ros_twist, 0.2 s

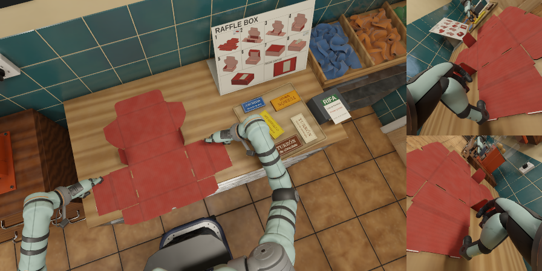R 487 -253 63, 6 13 -99, 35 92 15, 29, tips 13 11 91, 13 68 91, 5 37 63. L 475 234 60, 6 -13 -99, -39 91 -15, 29, tips 13 -11 91, 13 -68 91, 5 -36 63. Base. Camera 256 -112 1010, 28 -10 -95, -33 -94 1

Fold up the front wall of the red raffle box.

right_twist: {linear: {x: -0.054, y: -0.074, z: -0.185}, angular: {x: 0.00, y: 0.00, z: 0.00}}
right_gripper: {position: 0.029}
right_thumb: {thumb_x: 0.000, thumb_y: 0.000, thumb_z: 0.000}
right_index: {index_x: 0.000, index_y: 0.000, index_z: 0.000}
right_middle: {middle_x: 0.000, middle_y: 0.000, middle_z: 0.000}
left_twist: {linear: {x: -0.053, y: 0.067, z: -0.181}, angular: {x: 0.00, y: 0.00, z: 0.00}}
left_gripper: {position: 0.028}
left_thumb: {thumb_x: 0.000, thumb_y: 0.000, thumb_z: 0.000}
left_index: {index_x: 0.000, index_y: 0.000, index_z: 0.000}
left_middle: {middle_x: 0.000, middle_y: 0.000, middle_z: 0.000}
cmd_vel: {linear: {x: 0.000, y: 0.000}, angular: {z: 0.00}}
